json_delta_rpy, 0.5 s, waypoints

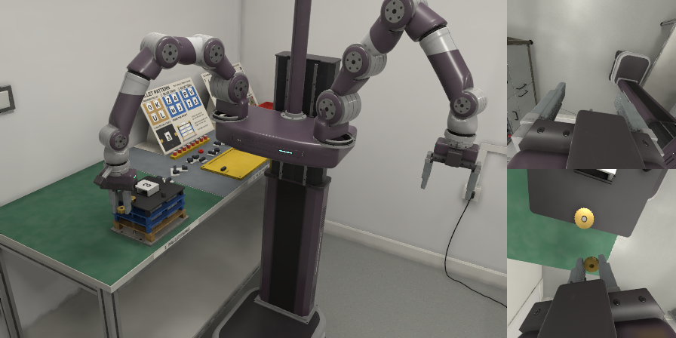R 475 -302 150, 0 0 -100, -42 91 0, 27. L 174 529 323, 0 0 -100, 0 -100 0, 94. Base. Camera 1266 546 817, -80 -42 -43, -48 88 4

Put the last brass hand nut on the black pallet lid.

{"right": {"position": {"x": -25.9, "y": -3.5, "z": 31.2}, "rotation": {"roll": -0.3, "pitch": -0.2, "yaw": 32.2}, "grip": 0.00}, "left": {"position": {"x": -0.4, "y": 0.0, "z": 0.1}, "rotation": {"roll": 0.0, "pitch": -0.1, "yaw": 0.0}}, "base": {"forward": 0.2, "left": 0.0, "turn_left": 0.0}}
